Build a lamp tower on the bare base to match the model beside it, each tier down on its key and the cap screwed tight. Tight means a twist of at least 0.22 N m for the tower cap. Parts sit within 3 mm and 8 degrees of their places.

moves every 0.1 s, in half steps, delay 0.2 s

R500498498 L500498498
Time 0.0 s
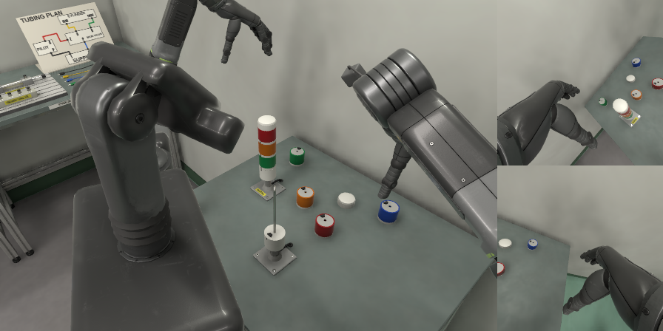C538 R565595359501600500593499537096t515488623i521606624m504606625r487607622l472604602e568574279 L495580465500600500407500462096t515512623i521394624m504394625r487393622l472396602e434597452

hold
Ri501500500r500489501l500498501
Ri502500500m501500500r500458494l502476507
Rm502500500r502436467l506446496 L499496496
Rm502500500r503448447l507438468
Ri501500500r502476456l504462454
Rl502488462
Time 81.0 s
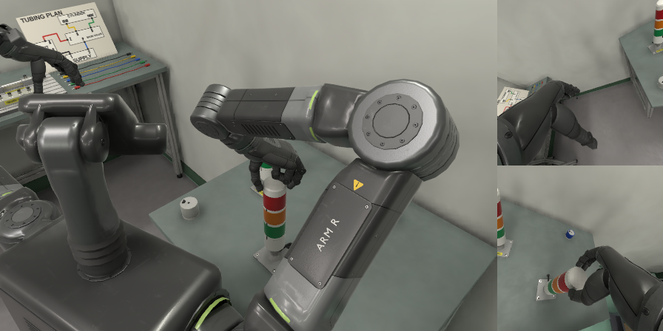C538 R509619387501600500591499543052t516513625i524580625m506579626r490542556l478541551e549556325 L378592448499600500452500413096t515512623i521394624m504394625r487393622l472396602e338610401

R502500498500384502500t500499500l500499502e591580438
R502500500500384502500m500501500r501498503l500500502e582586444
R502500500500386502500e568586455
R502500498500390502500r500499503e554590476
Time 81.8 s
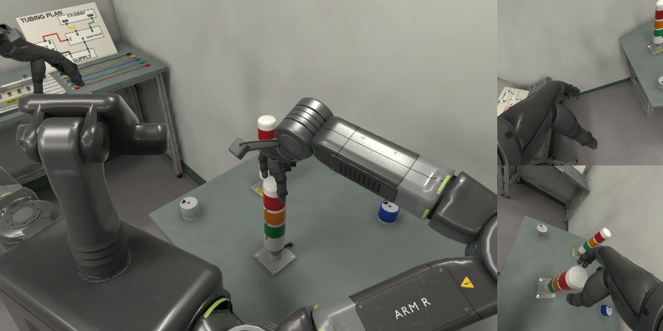C538 R509619386501600501455500589066t515506625i524587625m506587626r490539564l478539558e577591313 L378592448499600500452500413096t515512623i521394624m504394625r487393622l472396602e338610401

R500500498498384502500t500511500i500488500m500488500e487544572
R500498498500416502500t500511500i500488500m500488500e484526559
Rt500505500i500496500m500495500 Le498498498
R501498496500524500500t500506499i499497499m500497499r500500499
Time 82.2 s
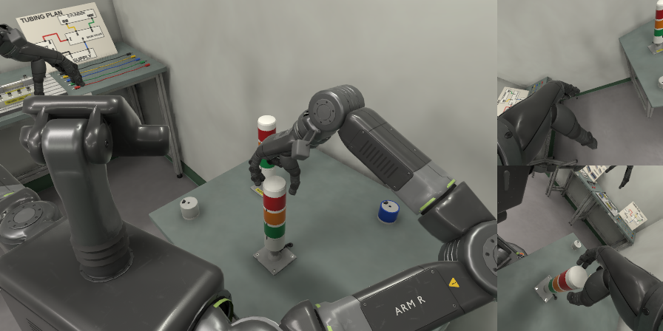C538 R510619387499600501405499532051t515513625i524579626m506579626r490540566l478539559e575601326 L378592449499600500452500412096t515512623i521394624m504394625r487393622l472396602e338610401

R503500495500576498500t501517497i499492499m500493497r500500497l501500498e513474448
R503498495500606500500t502528493i499486497m500487495e512456432
R501498496500612500500r500500497l501501497e504450442
R500498498500612500500t503527493i498482497m500483496r500500497e495446466
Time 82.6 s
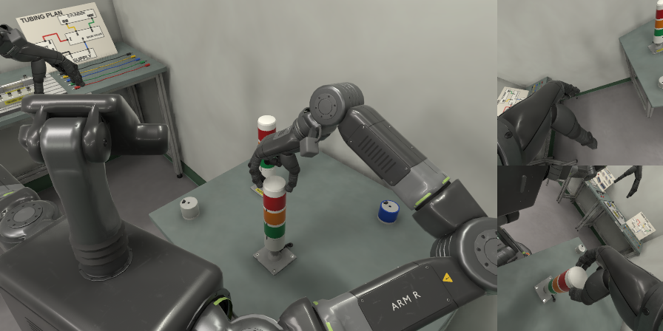C538 R510619387500600501416500554043t515518624i524577625m506576625r490540564l479539558e577597318 L378592449499600500452500413096t515512623i521394624m504394625r487393622l472396602e338609401

R500496498502612500500t503524494i498484497m500484496r500500497l500500498e485438485
R500496498502612500500t503521495i498486498m499486497r500500497l500500498e473428506
R502498498502612500500t503519496i498489498m499489497r500500497l500500498e461424529
R502498498500612500500t503514498i498491499m500491498l500501498e447418550
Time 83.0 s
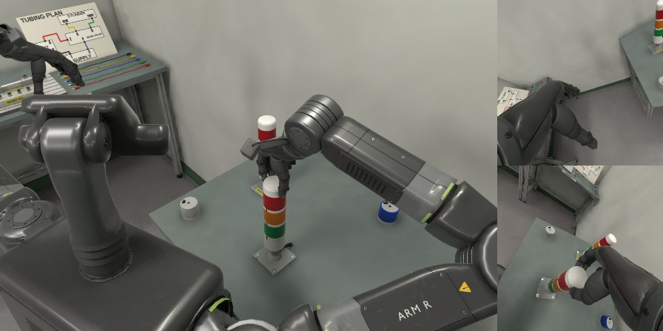C538 R509619387500600501478500597042t514518624i525575625m507575625r490540561l479540555e574585314 L378592449499600500452500413096t515512623i521394624m504394625r487393622l472396602e339610402

R502498498500616498500t502513498i499492499m500492498r500501497l500501498e432414564 Le498500498
R502498498500618498500t501512498m500493498l500501498e419420570
R500498498500620498500t501511498i499493499l500501498e403418564
R500498498500618498500r499501499e389408546
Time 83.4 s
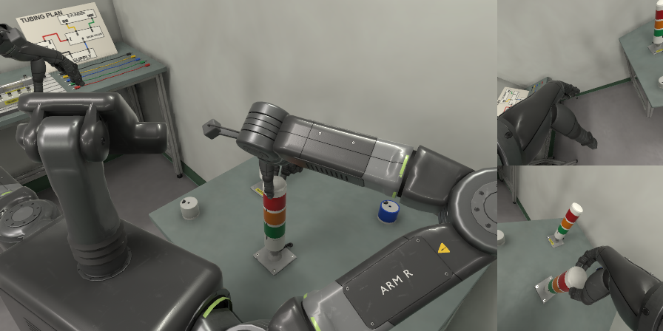C538 R509619387500600500553500585043t516517624i524576626m506575625r490541558l479541553e562569325 L378592448499600500452500413096t515512623i521394624m504394625r487393622l472396602e338610401

R502498498500620498500t502513498i499493499e381412536
R502498498500620498500t502515498i499492499r500501499e384430533
R502498498500620498500t502516497m500492498r500502499e402460539
R502498500500600498500i499491498e434484536
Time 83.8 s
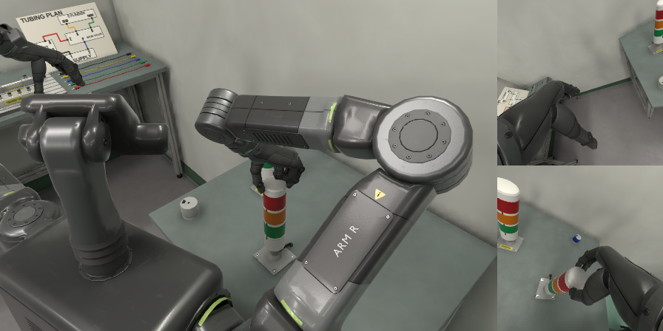C538 R509619387500600500598500518043t515517624i524575625m506574625r490542557l478542551e541553333 L378592448499600500452500413096t515512623i521394624m504394625r487393622l472396602e339610402

R502498500500558500500
R502498500500520500500
hold
Rt503517497
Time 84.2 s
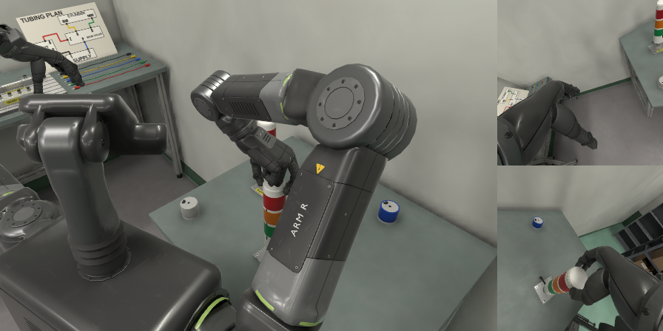C538 R509619387501600499592499461042t514517624i524575625m506574625r490543556l478542551e532551337 L378592449499600500452500413096t515512623i521394624m504394625r487393622l472396602e339610402

Ri498492499
hold
Rt502510499i499495499m500495499
Rt500502500i500499500m500499500
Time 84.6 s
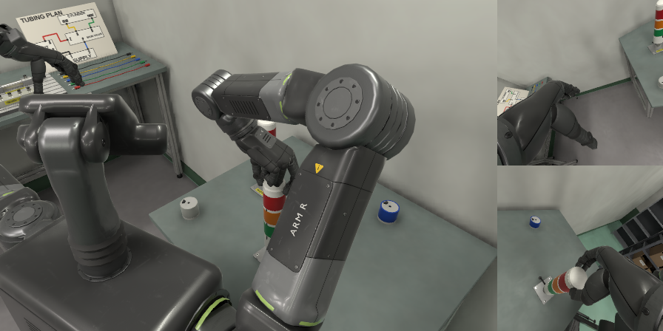C538 R509619387501600499592499461043t515517624i524575625m506574625r490543556l478542551e532551338 L378592448499600500452500413096t515512623i521394624m504394625r487393622l472396602e339610402

R502498498500482500500t500499500i501500500m500501500
R502498498500440500500t500499500i501501500m500501500
R502498498500404502500
R502498498500386502500t500499500i500501500m500501500e567512449
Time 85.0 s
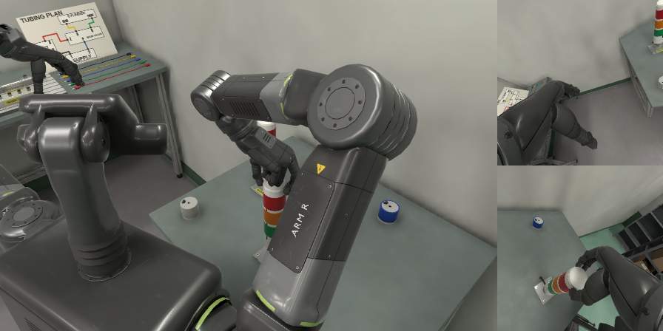C538 R509619387501600499597499478046t515515624i525576625m505576625r490543556l478542551e534551336 L378592449499600500452500413096t515512623i521394624m504394625r487393622l472396602e339610402

R503498497500384500500t500494500i500506500m500506500r500499501l500500501e576522443
R502498498500382500500t500490500i499510500m501513499r500498504l501498503e585536439
R502498498500384500500m501511500r500499503l501498505e593552437
R502500498500384500500t500496500m501505500r500498506l500499503e595568437
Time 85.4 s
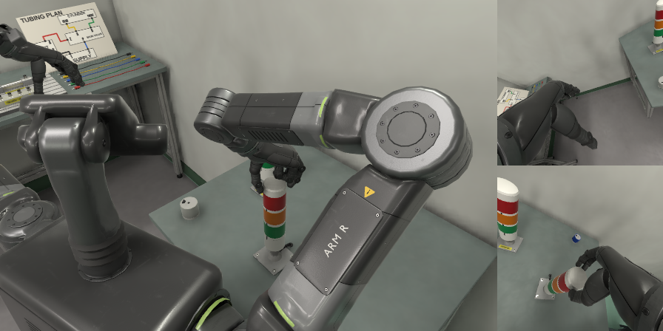C538 R509619387501600500583500556057t515510624i525582625m506582625r490542557l478541552e550556325 L378592448499600500452500413096t515512623i521394624m504394625r487393622l472396602e339610402

R502500498500382500500r500499504l500500502e591582438
R502500500500384502500m500499500r500500504l500500502e581588446
R502498500500388502500r500500503e565586458
R502498500500390502500l500500502e553594481
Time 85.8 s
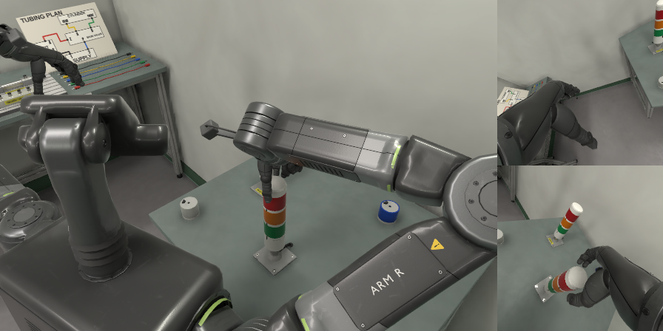C538 R509619386501600500517500599066t515506624i524587625m507588625r490541563l478540556e568571313 L378592448499600500452500413096t515512623i521394624m504394625r487393622l472396602e339610402

R502500500500390502500r500500502l500500502e546612515
R502500500500390502500r500500501e533614540 Le497498497
R504500499498388502500t500503500i500498500m500498500r500500501l501499502
R503504497498384500500t500508500i500492500m500492500
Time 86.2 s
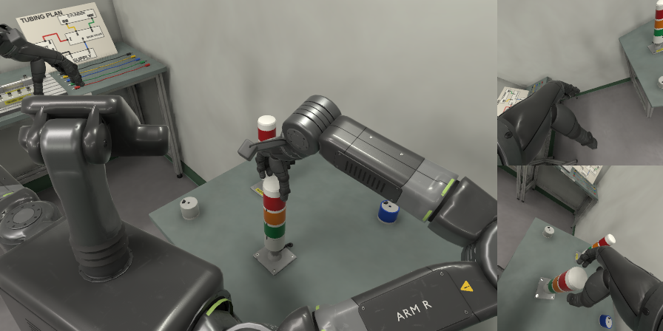C538 R509618387501600502444499583066t515506624i524587625m506588625r490541565l478540558e577591314 L378592448499600500452500413096t515512623i521394624m504394625r487393622l472396602e338609401

R502498500500388502500t500512500i500488500m500488500
R500498498500424502500t500512500i500488500m500488500
R500498498500472500500t500501500i500499500m500499500
R501498496500534498500t501508499i499497500m500498499r500500499l500500499
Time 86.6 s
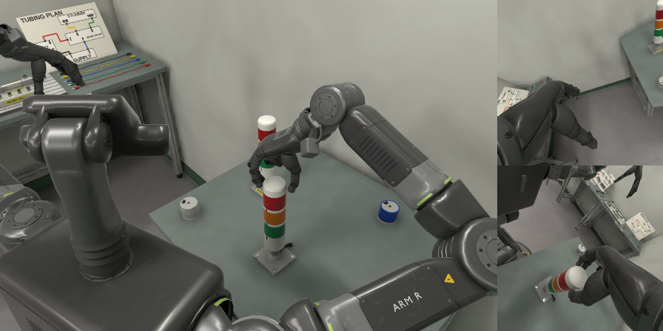C538 R510619387499600501404499526046t515516624i524577626m506577626r490541566l479539560e575601326 L378592449499600500452500413096t515512623i521394624m504394625r487393622l472396602e338610401

R503500495500584500500t501520496i499491498m500492497r500500497l500500497e514470442
R503498495500608500500t502529493i498485497m499487496e512456432
R501498496500614502500t503525493i499486497r500500497l501500497e502448444
R500498498500612500500t503526493i498482497m499484496r500500497l501501497
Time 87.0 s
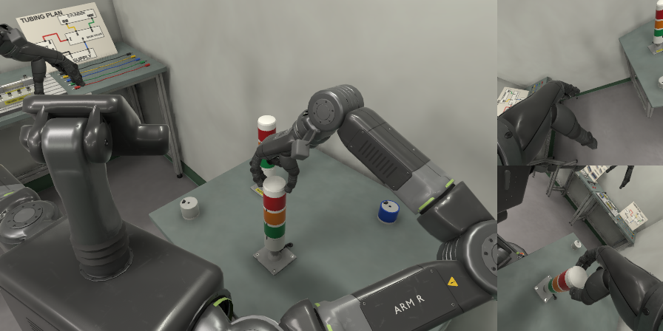C538 R510619387500600501424500565042t514519624i524577625m506577625r490540564l479539557e577597317 L378592448499600500452500413096t515512623i521394624m504394625r487393622l472396602e339610402

R500498498502610500500t503524494i499483497m500485496
R500498498502610500500t503523495i499484497m500487497r500500497l500500498
R500498498502612500500t504521495i499487497m500489497r500500497l500500498e458422533
R500498498500614500500t503517497i498490498m500491498l500500498e441414551
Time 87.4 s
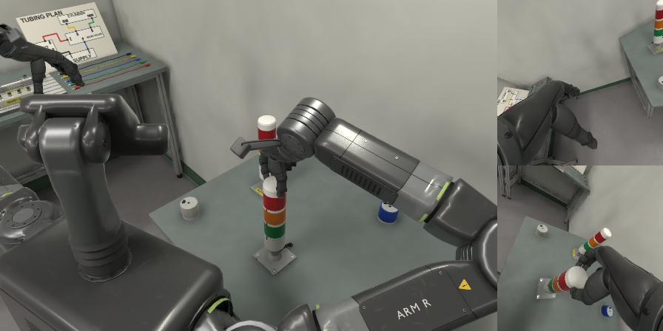C538 R510619386500600501491500600042t514519624i524576625m506576625r490540561l479540554e574585315 L378592448499600500452500413096t515512623i521394624m504394625r487393622l472396602e338610401

R500498500500616500500t503515498i498491499m500492499r500501497l500501498e427414562
R502496500500618498500t503514498m500493499e417420571
R500498498500618498500l500501499e403416562
R500498498500620498500t503514498i499493499m500494499r499501499e385406545
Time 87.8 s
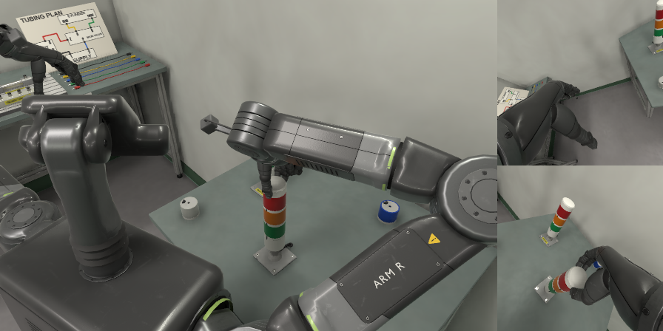C538 R509619387500600500565500576043t514517624i524576625m506575625r490541557l479540552e561569326 L378592449499600500452500413096t515512623i521394624m504394625r487393622l472396602e338610401

R502498498500620498500t503513498l500501499e378412532
R502498498500620498500m500495499r499501499e386436532
R502498500500622498500r500502499e408466540
R502498500500596498500e440488537
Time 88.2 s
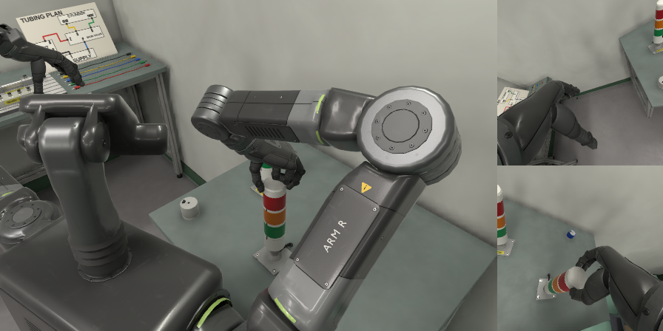C538 R509619387500600500600500503043t515517624i523576626m506575625r490542556l478542551e540553333 L378592448499600500452500413096t515512623i521394624m504394625r487393622l472396602e338610401

R502498500500550500500
hold
hold
hold
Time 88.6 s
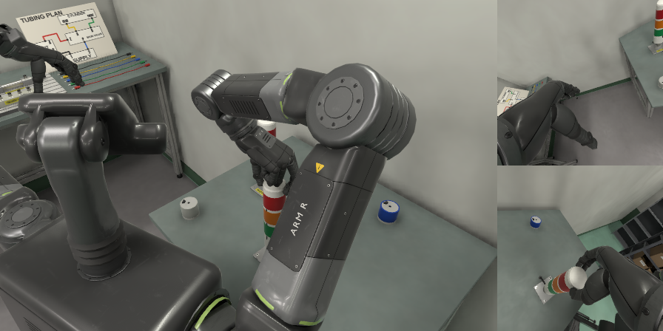C538 R509619387500600499592499461043t514517624i523576626m506575626r490543556l478542551e533551337 L378592448499600500452500413096t515512623i521394624m504394625r487393622l472396602e338609401

Rt502511499i500494499
R502498500500490500500t501504500i500498500m500498500
R502498500500454500500t500499500i500501500m500501500
R502498500500414500500
R502498500500392500500t500499500i500501500m500501500
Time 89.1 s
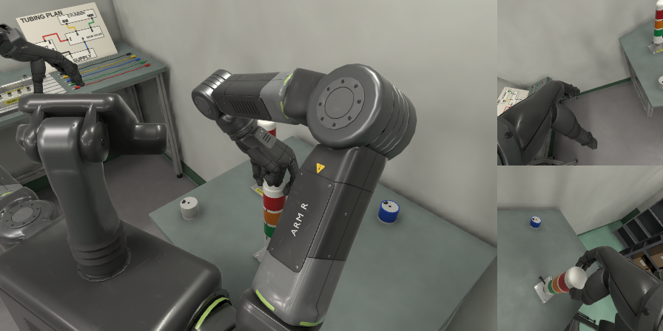C538 R509619387501600499594499466044t514517625i524576626m506576626r490543556l478542551e534551336 L378592448499600500452500413096t515512623i521394624m504394625r487393622l472396602e338609401

R502498498500386500500t500499500i500501500m500501500e570518446
R502498498500386500500t500496500i500505500m500505500e579528440
R502498498500384500500t500491500i500510500m500511500r500500503l500499501e589544436
R502500498500384500500r500499504l501498505e593560437
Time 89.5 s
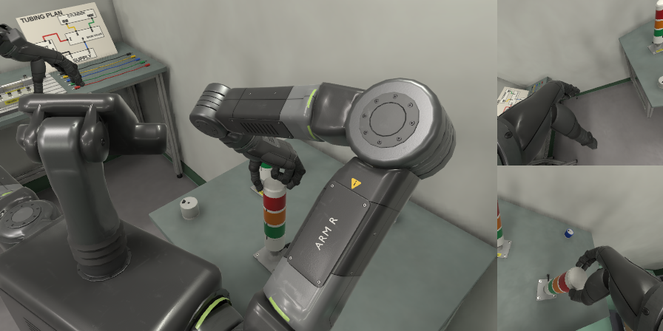C538 R509619387501600499592499539048t515515625i523578626m506578626r490543556l478542551e548555326 L378592448499600500452500413096t515512623i521394624m504394625r487393622l472396602e338610401

R502500498500384500500r500497507l500498504e593576437
R502500498500386502500m500501500r500498504l500499503e584584441
R503500497500390502500l500499505e570584452
R502498500500392502500r500500502 Le500500500
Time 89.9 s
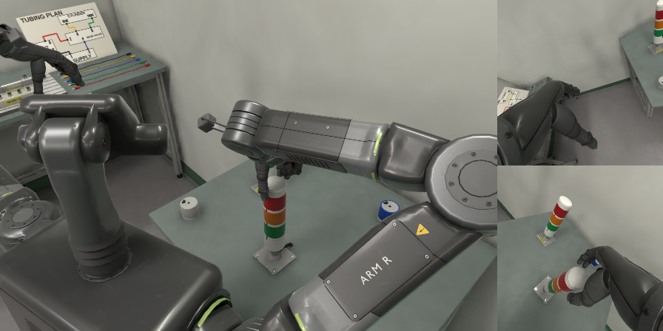C538 R509619387502600500535499594066t514506625i524587626m506588626r490541561l478539555e566569314 L378592448499600500452500413096t515512623i521394624m504394625r487393622l472396602e339610401

R502498500500394502500e548596496
R502500500500392502500r500500502e539618531 Le503504503
R504500499498386502500m500499500r500499502e525608548
R504502499498384502500t500506500i500495500m500493500
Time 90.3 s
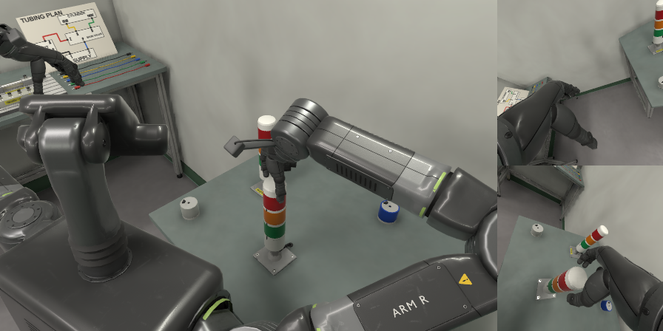C538 R509618386501600501461499592066t515506625i524588626m506587626r490541564l478539559e576588313 L378592448499600500452500413096t515512623i521394624m504394625r487393622l472396602e338609401

R502498500498384502500t500511500i500489500m500488500
R500498498500416502500t500511500i500489500m500488500r500500501
Rt500510500i500489500m500487500
R499498496500524500500t500510500i500488500m500499500
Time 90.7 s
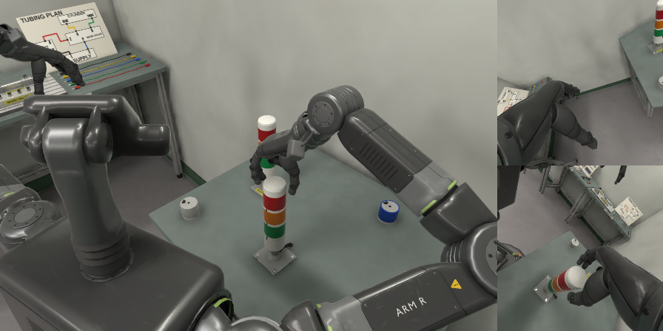C538 R510619387499600501408499538051t515513625i524580626m506579626r490540566l478539559e576601324 L378592449499600500452500413096t515512623i521394624m504394625r487393622l472396602e339610402

R503498493498574498500t500501500i500498500m500498499
R503500493500602500500t502514497i499494498m500492496r500501498l500501499e509458437
R501500496500612500500t505525494i498488497m500485495r500500497l501500497
R501500496500614500500t505530492i498484496m500482494l501501497
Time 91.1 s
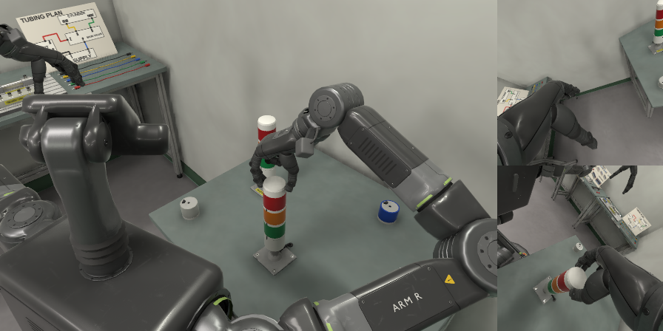C538 R510619387500600500419500558045t513516625i524576626m506577626r490540566l479539559e577597318 L378592449499600500452500413096t515512623i521394624m504394625r487393622l472396602e339610402

R501498496500612500500r500500497
R500498498502614500500t505530492i498482496m500480494r500500497l501501498
R500498498502616500500l500500498e455416536
R500498498502618500500t505531491r500500497l500500498e439410552
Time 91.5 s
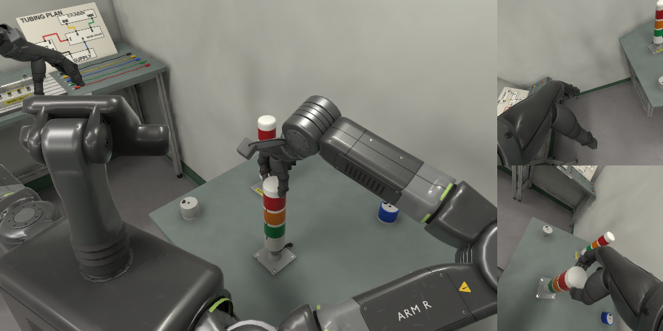C538 R510619387500600500482500598042t514518624i524575625m506575625r490540562l479540556e574585315 L378592449499600500452500413096t515512623i521394624m504394625r487393622l472396602e339610402

R500498498500620500500e426412565
R500498498500618498500t507531491r500501497l500501498e417422571
R502498498500618498500e402414558
R501498496500620498500e384404539
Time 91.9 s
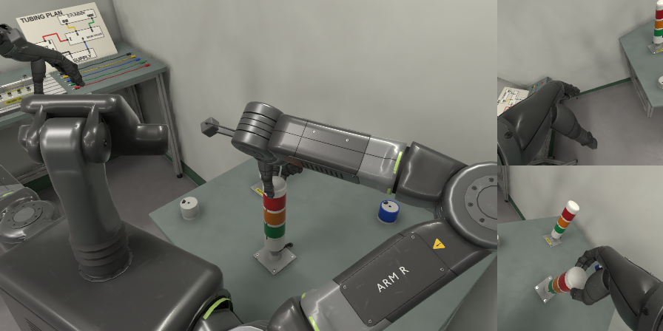C538 R509619387500600500558500581041t511518624i525574625m507575626r490540559l479540554e561569326 L378592449499600500452500412096t515512623i521394624m504394625r487393622l472396602e338610401

R501498496500620498500t512531491r500501498l500501498e382416531
R503498495500620498500e390438532
R503498495500620498500t515531491e412468539
R503498493500598498500t517531491m498480493r499501499e440488535
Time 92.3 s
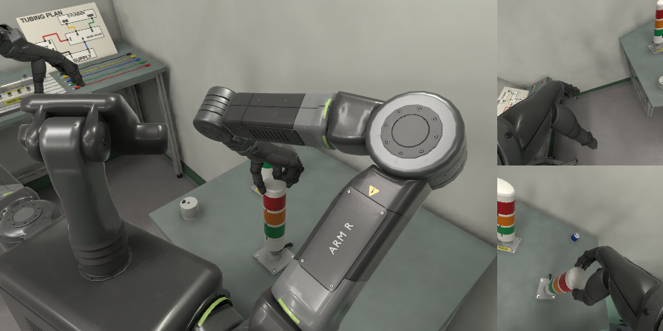C538 R509619387501600499599500514041t508519624i526573625m508575626r490541557l478541552e540553333 L378592449499600500452500412096t515512623i521394624m504394625r487393622l472396602e338610401

R501498496502556500500
R502496500502520500500t521531491i495483496m498482494r499501499
Rt522531491m498484495
R504498507
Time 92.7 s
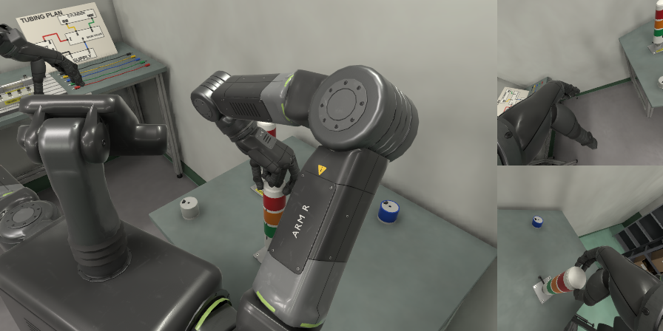C538 R509619386501600499593499463038t506520623i525574625m506572625r490542556l478542551e533552337 L378592448499600500452500413096t515512623i521394624m504394625r487393622l472396602e339610402

Rt516524495i497486497m500491497
Rt506508499i499495499m501497499
R504498507502502500500t500499500i501500500m501501500
R504496507t500499500i500501500m500501500
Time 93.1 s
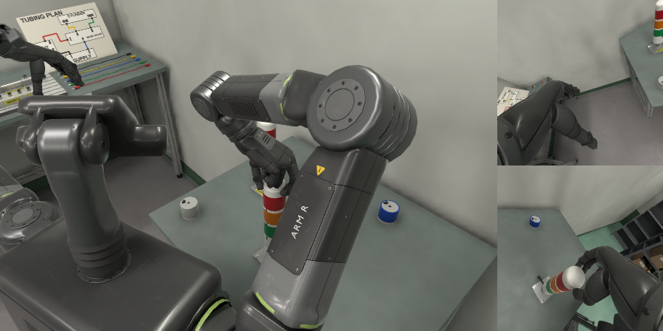C538 R509619386501600498593499463038t507519623i524575625m505571625r490543556l478542551e533552337 L378592448499600500452500413096t515512623i521394624m504394625r487393622l472396602e339610401

R504496507502500502500
R503496505t502499500m501500500
R505492503502498500500t502496500i500503500m501502500
R503484503500492500500t506491500i500510499m501510499r500499504l500499504
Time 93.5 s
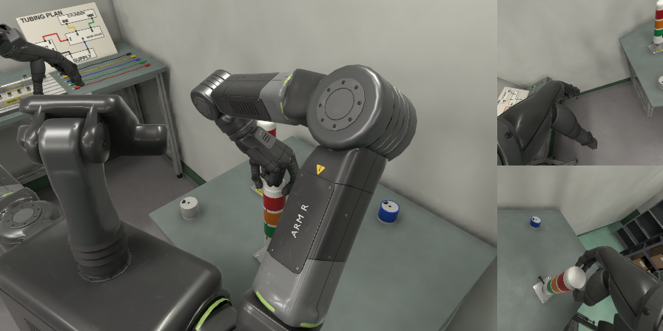C538 R509619386500600499593499463043t506517623i524577626m505574625r490543556l478542551e533552337 L378592448499600500452500412096t515512623i521394624m504394625r487393622l472396602e339610402

R502474502500484500500t508485500i500516499m501517499l500499503
R502466500500476500500t506484501i499517500m501520500r500498507l501498506
R501458496502472500500t503490500i499509500m501512500r500500504l500499503
R502454498502468500500t501496500m500504500r500500504l500500503
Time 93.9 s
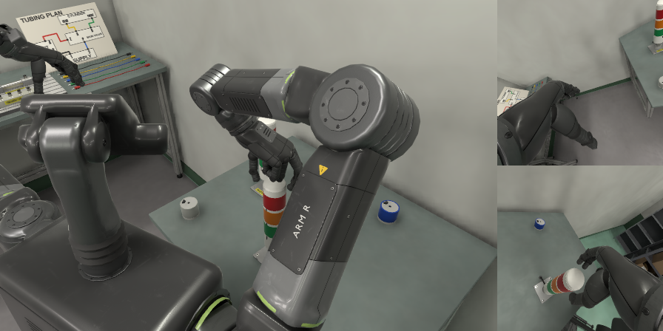C538 R509614387501600499596499472073t514503624i524592625m506590625r490541560l478540555e533551335 L378592449499600500452500412096t515512623i521394624m504394625r487393622l472396602e339610402

R502452498500466500500i500499500r500500502l500500502
R502452500500466500500r500500502
R502456500500470500500r500500502
R502472498500480500500l501500501
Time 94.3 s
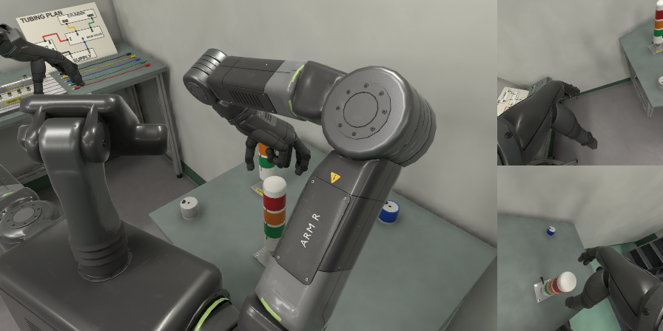C538 R509605387501600499600499495080t515499624i524595625m506594625r490541564l478540558e536549330 L378592448499600500452500413096t515512623i521394624m504394625r487393622l472396602e339610402

R502488498r500499501
hold
hold
hold
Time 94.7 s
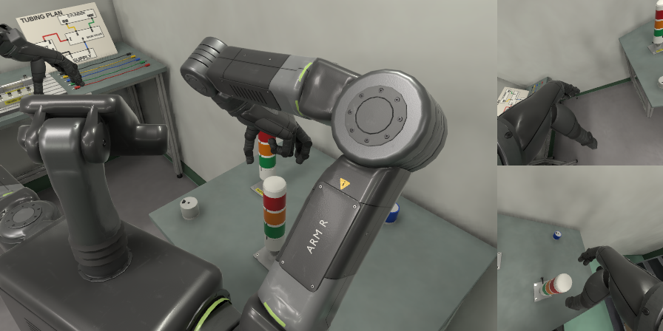C538 R509601387501600499600499504080t515499624i524594625m506594625r490540566l479540559e537549328 L378592448499600500452500413096t515512623i521394624m504394625r487393622l472396602e339610402

hold
hold
R502502498
hold
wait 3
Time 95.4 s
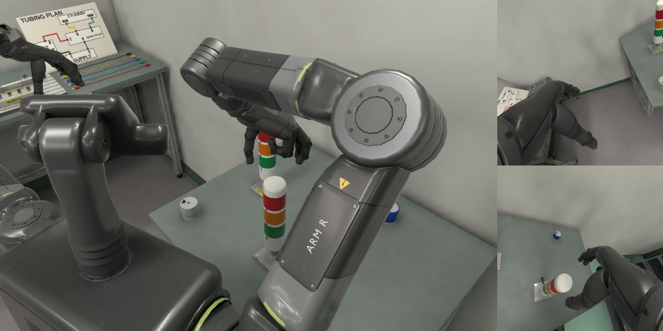C538 R509602387501600499600499504080t515499624i524594625m506594625r490540566l479540559e537549328 L378592448499600500452500413096t515512623i521394624m504394625r487393622l472396602e339610402

hold
hold
hold
hold
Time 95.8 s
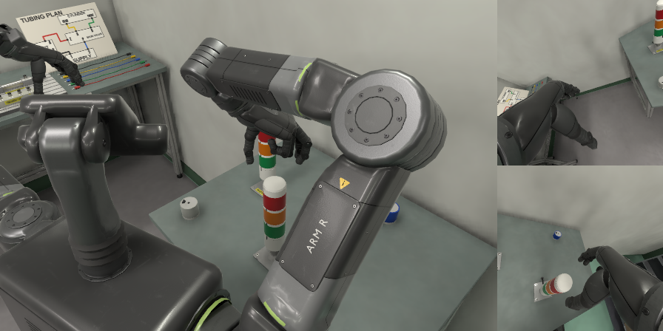C538 R509602387501600499600499504080t515499624i524594625m506594625r490540566l479540559e537549328 L378592448499600500452500413096t515512623i521394624m504394625r487393622l472396602e339610402

hold
hold
hold
hold
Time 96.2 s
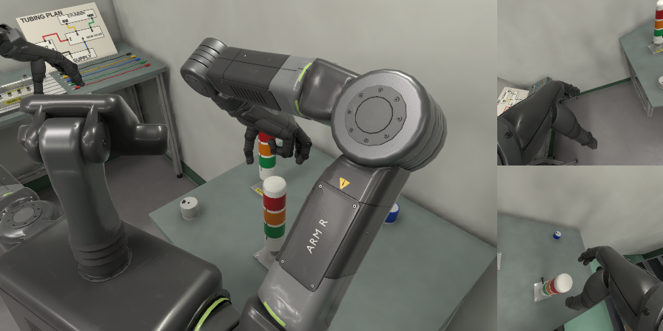C538 R509602387501600499600499504080t515499624i524594625m506594625r490540566l479540559e537549328 L378592448499600500452500413096t515512623i521394624m504394625r487393622l472396602e339610402

done
